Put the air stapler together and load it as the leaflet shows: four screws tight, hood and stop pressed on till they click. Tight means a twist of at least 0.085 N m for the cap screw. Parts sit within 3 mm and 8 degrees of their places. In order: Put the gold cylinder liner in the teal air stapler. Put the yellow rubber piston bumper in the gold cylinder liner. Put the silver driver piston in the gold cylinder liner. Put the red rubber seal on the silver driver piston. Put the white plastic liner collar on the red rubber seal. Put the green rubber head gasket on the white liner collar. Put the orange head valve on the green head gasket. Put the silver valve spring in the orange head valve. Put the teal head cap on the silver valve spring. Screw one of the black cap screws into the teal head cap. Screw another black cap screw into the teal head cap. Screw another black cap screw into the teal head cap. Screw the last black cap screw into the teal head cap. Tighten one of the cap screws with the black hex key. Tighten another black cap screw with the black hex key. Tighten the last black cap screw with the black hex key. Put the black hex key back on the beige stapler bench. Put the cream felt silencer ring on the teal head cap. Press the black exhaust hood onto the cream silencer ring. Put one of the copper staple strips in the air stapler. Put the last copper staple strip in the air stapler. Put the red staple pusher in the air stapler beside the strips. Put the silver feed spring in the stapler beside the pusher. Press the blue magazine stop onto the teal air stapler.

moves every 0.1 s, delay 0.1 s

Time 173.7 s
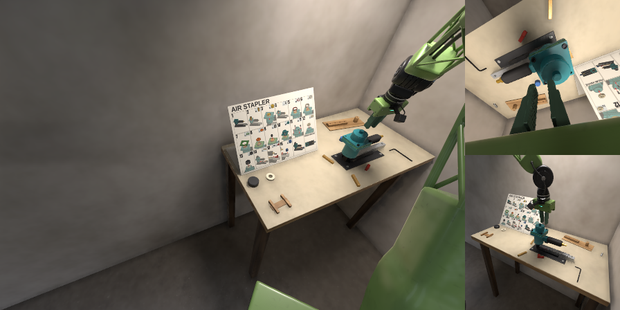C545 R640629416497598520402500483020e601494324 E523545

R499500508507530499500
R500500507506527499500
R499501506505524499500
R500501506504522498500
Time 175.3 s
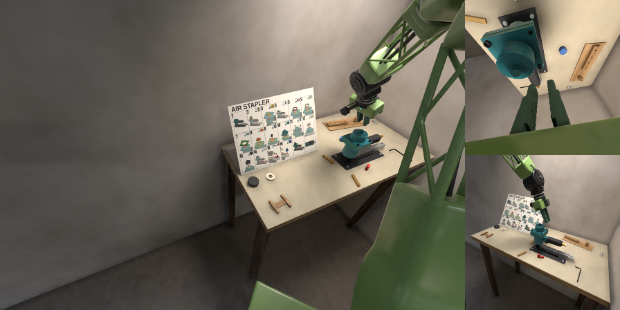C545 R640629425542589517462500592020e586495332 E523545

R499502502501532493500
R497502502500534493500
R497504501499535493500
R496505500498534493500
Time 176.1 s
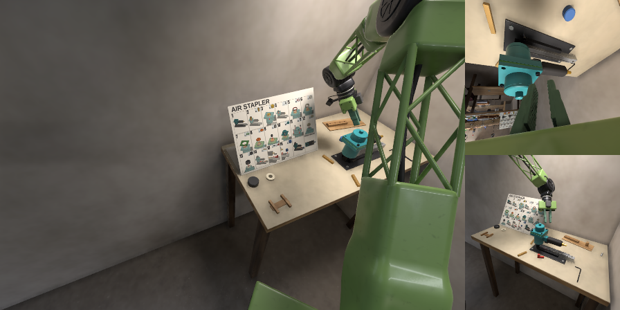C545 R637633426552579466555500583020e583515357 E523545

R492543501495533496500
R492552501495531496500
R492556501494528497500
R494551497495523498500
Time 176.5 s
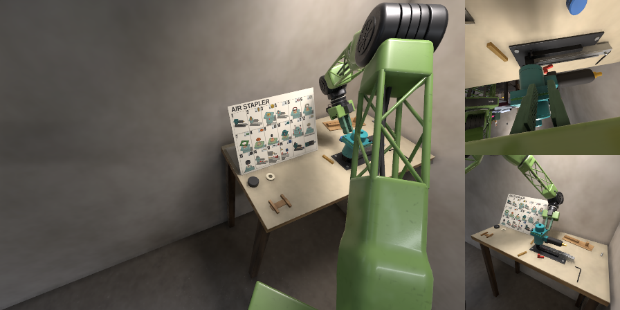C545 R633653426531571437590499543020e592542377 E523545

R498539493497515499500
R499525491499508500500
R500515493
R501508496
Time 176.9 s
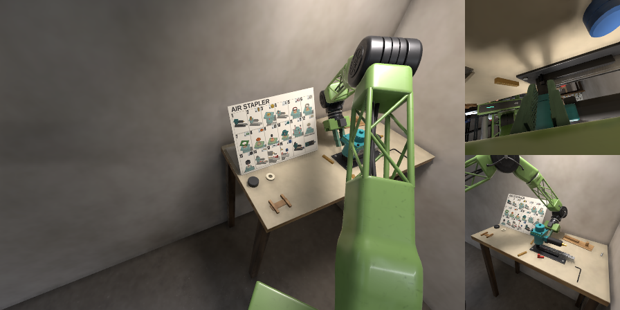C545 R632667424519568429597500525020e596551382 E523545

R501503498
hold
hold
hold
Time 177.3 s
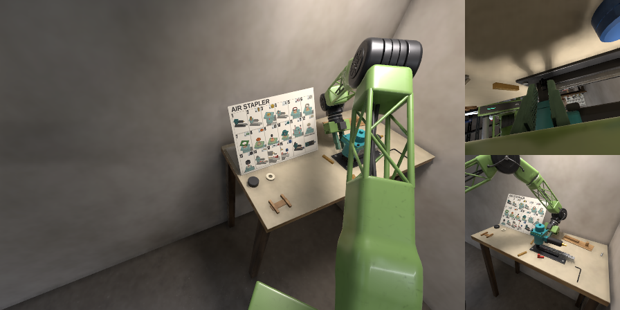C545 R632669423518568429597500525020e597552382 E523545

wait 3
R501500496500500500497
R502501492
R503502488
R504503487
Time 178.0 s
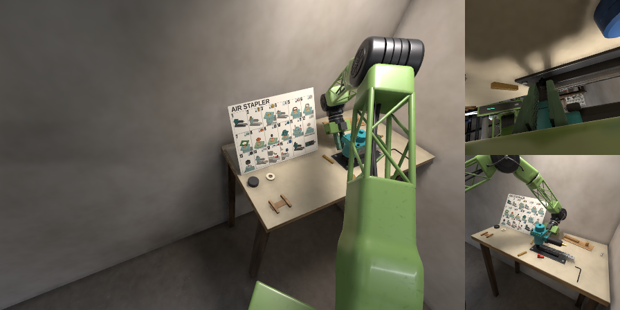C545 R633669421518568429597500525017e597551382 E523545

R503501489
R502501493
hold
hold
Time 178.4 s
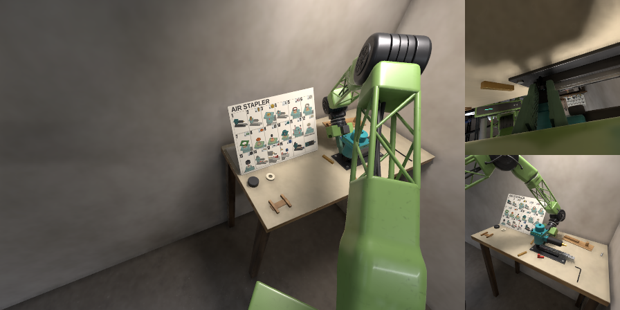C545 R634670417518568429597500525017e598549380 E523545

hold
R500500500500500500484
hold
hold
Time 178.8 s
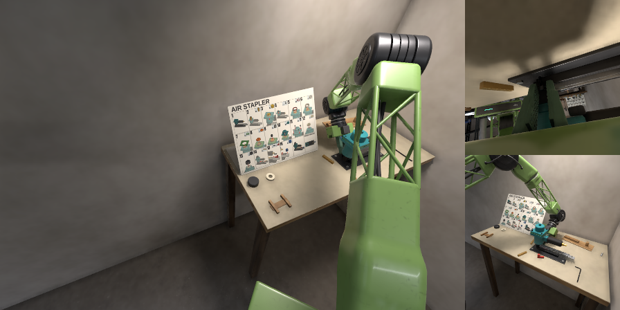C545 R634670417518568429597500525013e598549380 E523545

hold
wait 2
R499499501
R499497502
R498495506
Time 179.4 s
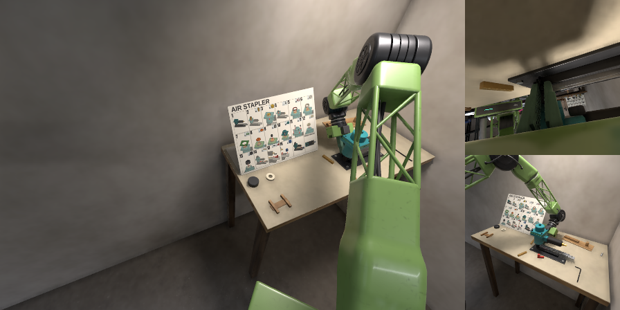C545 R634670417518568429597500525009e598549380 E523545

R497492511
R496486515
R496478516
R496468515
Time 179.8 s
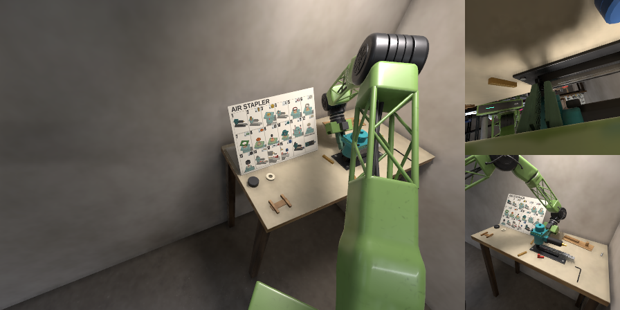C545 R632666421518568429597500525009e597549380 E523545

R497461512
R498457505500498500500
R498458500500494500500
R497461493499486500500
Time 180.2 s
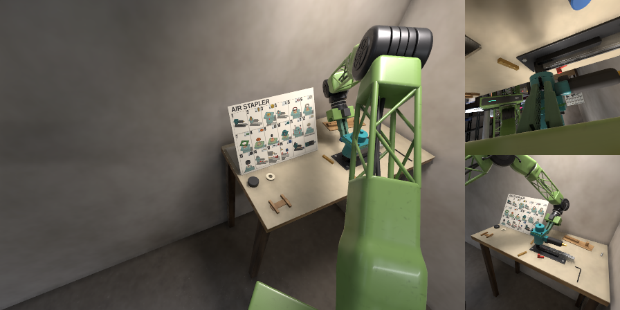C545 R631651426519569430597500526009e594543377 E523545

R496468488499478499500
R494476485500472499500
R493482485500469500500
R492489485500469500500
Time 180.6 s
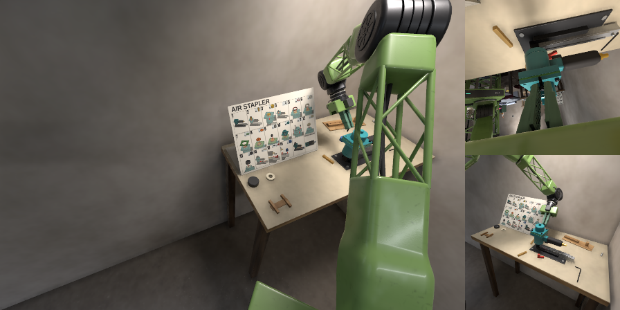C545 R630637421539568438585500553009e585527368 E523545

R492495487500470500500
R493501490500476500500
R495506493500484501500
R498507497500492501500
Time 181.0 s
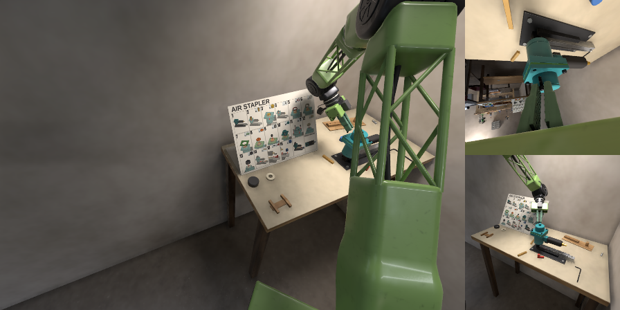C545 R627634416561568459556500583009e575514358 E523545

R500506499501497500500
hold
hold
hold
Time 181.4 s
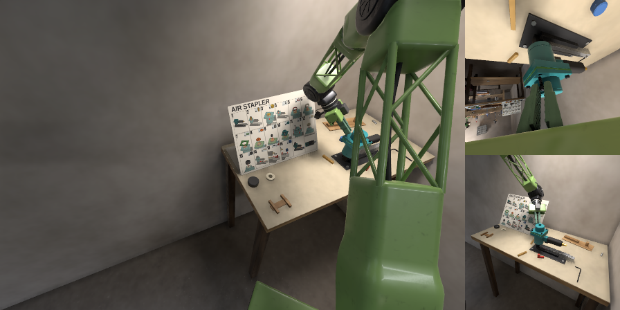C545 R626637415564568464549500587009e573512356 E523545

hold
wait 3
R500500500502500499500
R500500501504500498500
hold
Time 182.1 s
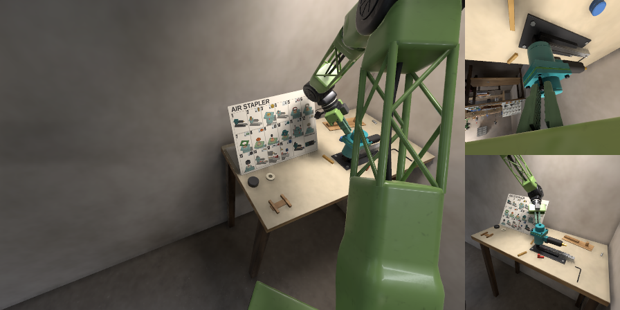C545 R626637415564568466549497587009e573512356 E523545

R500500500501499499500
hold
hold
hold
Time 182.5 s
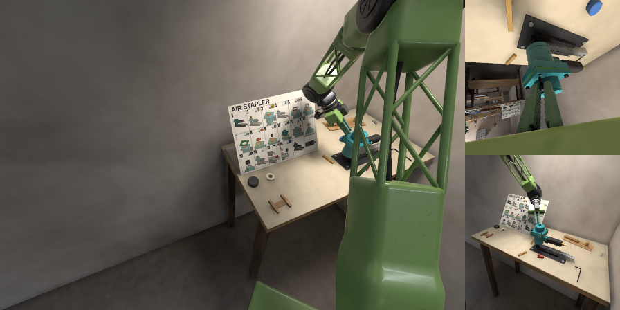C545 R626637415566568467549495587009e573511355 E523545

hold
R501500501500501500500
R500500500
hold
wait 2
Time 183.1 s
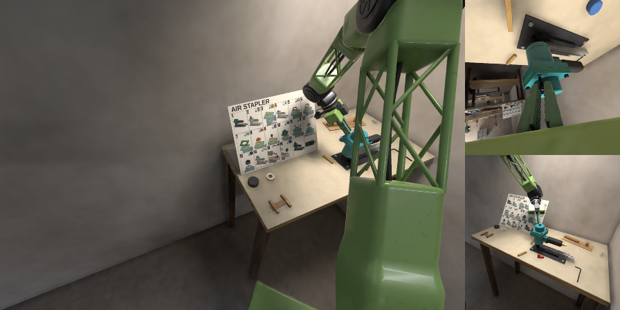C545 R626637415565568467549495587009e573512355 E523545

hold
R501500500
hold
R500500500
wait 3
R500501500
R500502500
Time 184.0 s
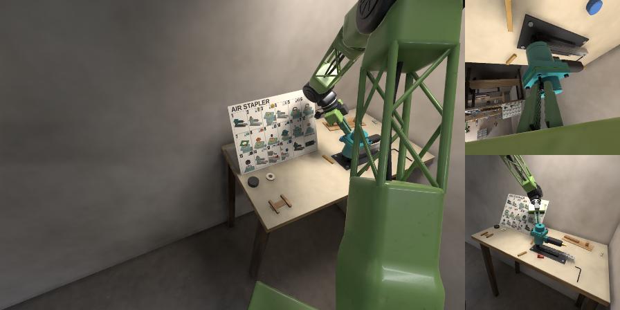C545 R626637415565568467549495587009e573512355 E523545

R500503500
R500504500
R500504500
R500503500
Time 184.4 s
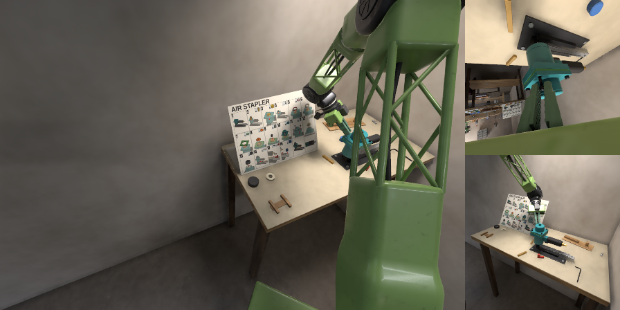C545 R626638415565568467549495587009e573512356 E523545

hold
hold
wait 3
R500501500
R500503500
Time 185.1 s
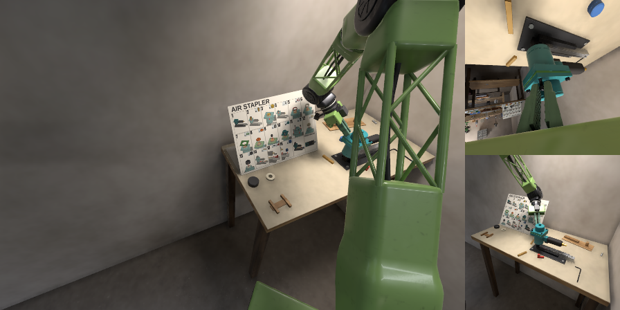C545 R626638415565568467549495587009e573513356 E523545

R500504500
R500503500
R500502500
hold
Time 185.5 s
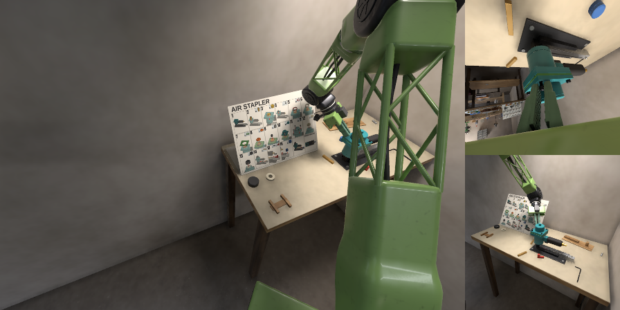C545 R626640415565568467549495587009e573513357 E523545

hold
hold
R500500500500500500515
R500500500500500500506
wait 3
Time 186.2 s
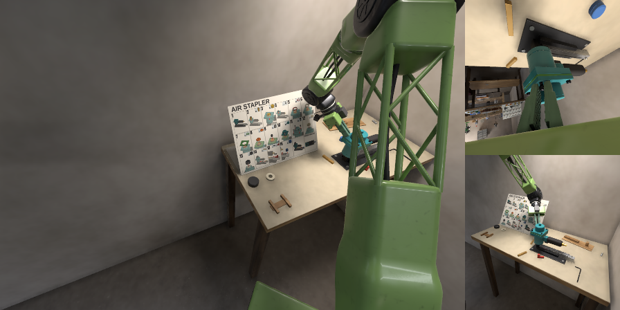C545 R626640415565568467549495587011e573513357 E523545

R500500500
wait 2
R500499500501499501500
R499498501501499503500
R498498501503499508500
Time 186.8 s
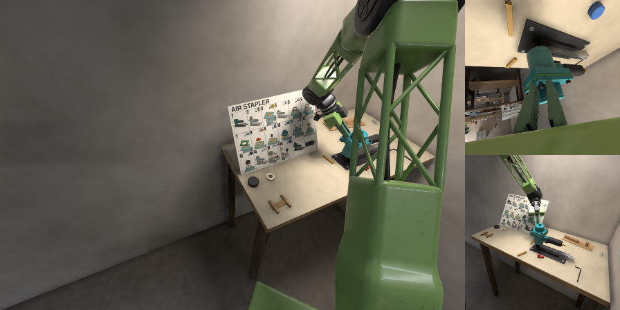C545 R626640415565569468549495587015e573513357 E523545

R497501501506498514500
R498502500508497519500
R497503502509496522500
R496504503509495523500
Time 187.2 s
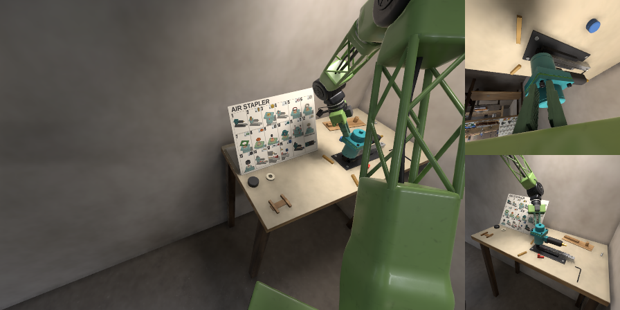C545 R625640416549584476546498589015e577508350 E523545

R495503502510496524500
R496503502510496524500
R496502502510496523500
R496502502509496520500
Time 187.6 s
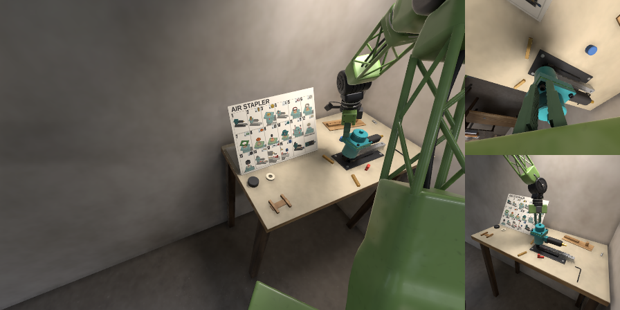C545 R623642417519598491541500591015e585502342 E523545

R497504502507497516500
R498504502504498510500
R499503501
hold
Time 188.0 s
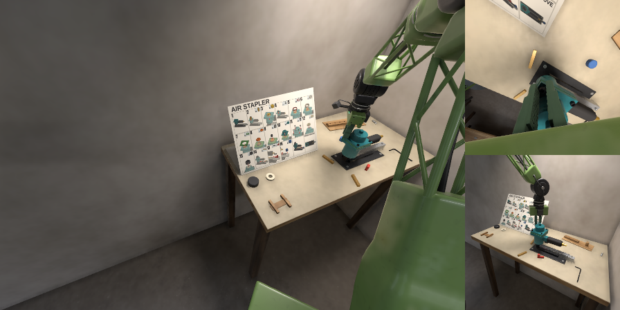C545 R622643417501600500537500593015e592501338 E523545

hold
hold
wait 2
R497500505500500500503
R494500508500500500503
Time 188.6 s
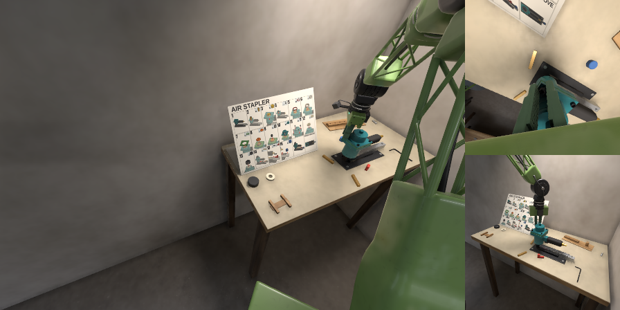C545 R621643418500600500537500593016e592501338 E523545

R493500503500500500497
R496500495
R505500489
R513500489
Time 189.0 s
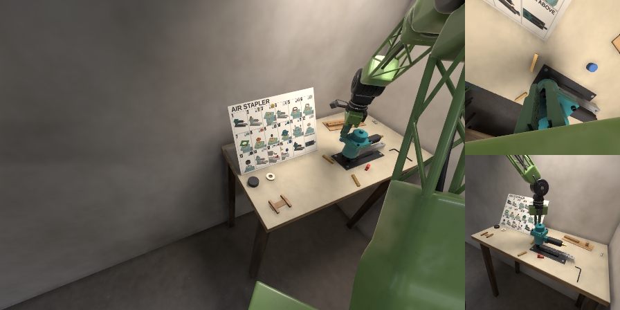C545 R620643418501600500537500593013e591501338 E523545

R512501495
R506500503
R495500510
R488500511
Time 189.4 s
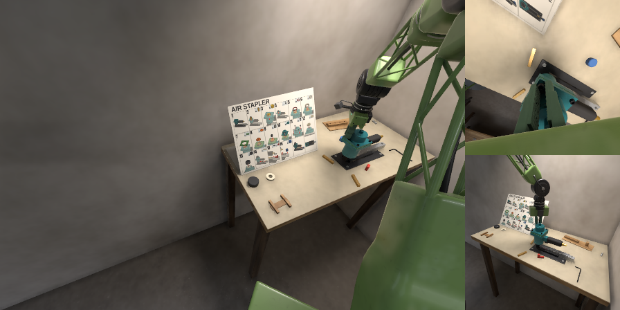C545 R624643417500600500537500593014e594501338 E523545

R487500505
R494500497
R505500491
R513500489
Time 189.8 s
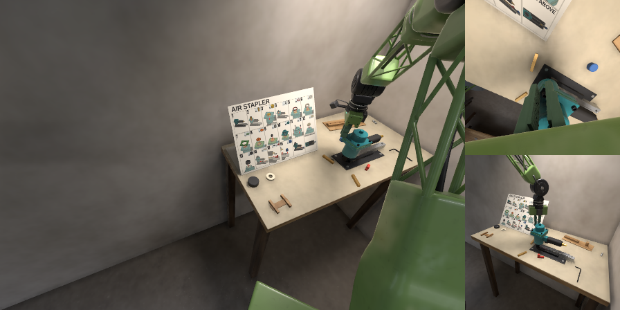C545 R620643417501600500537500593014e591501338 E523545

R512500495
R506500503
R495500510
R487500511
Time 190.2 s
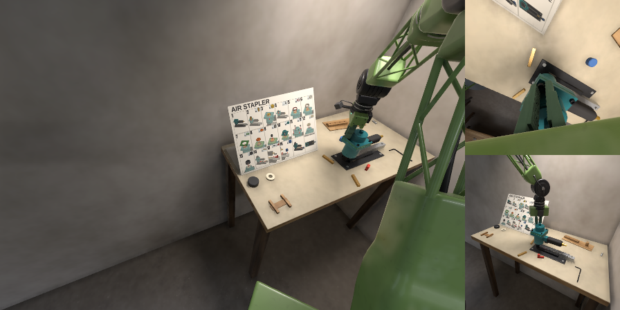C545 R624643417500600500537500593014e594501338 E523545

R487500505
R494500497
R505500490
R512500489
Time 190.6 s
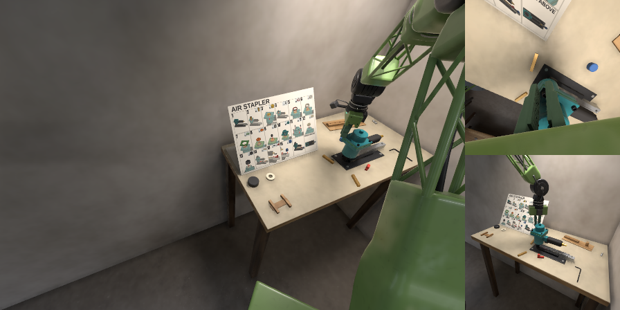C545 R620643417501600500537500593014e591501338 E523545

R512500495
R506500503
R495500510
R487500511
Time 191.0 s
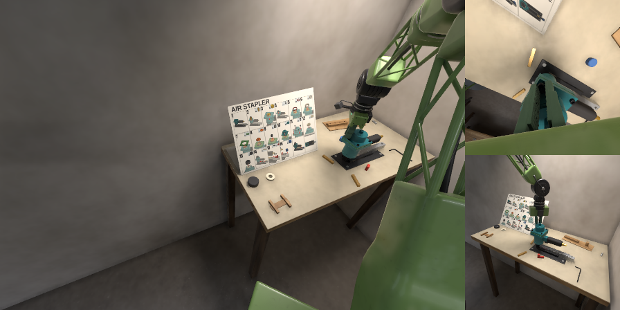C545 R623643418500600500537500593015e593501338 E523545

R487500505
R494500497
R505500490
R513500489
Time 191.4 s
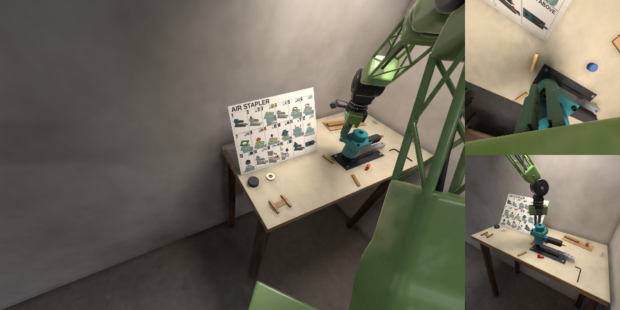C545 R620643417501600500537500593014e591501338 E523545

R512501495
R506500503
R495500510
R488500511
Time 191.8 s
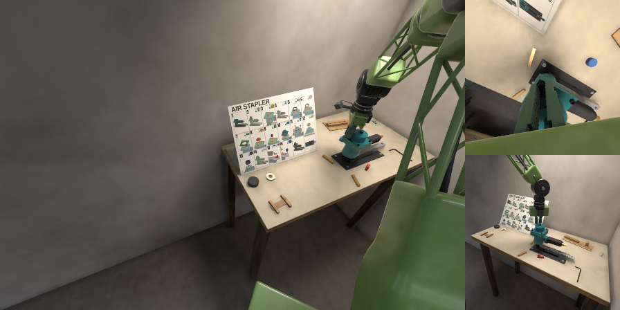C545 R624643417500600500537500593014e594501338 E523545

R487500505
R492500498
R497500496
hold
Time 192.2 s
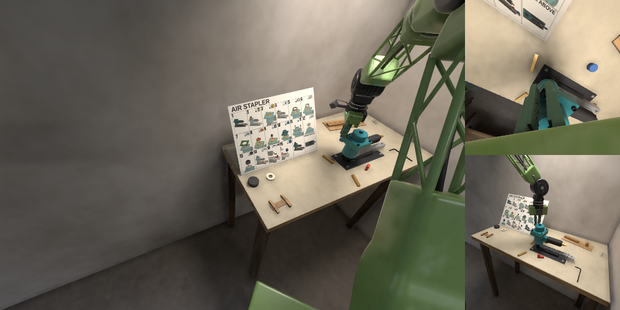C545 R619643418501600500537500593013e591501338 E523545

hold
R508500494
R514500490
R514500495
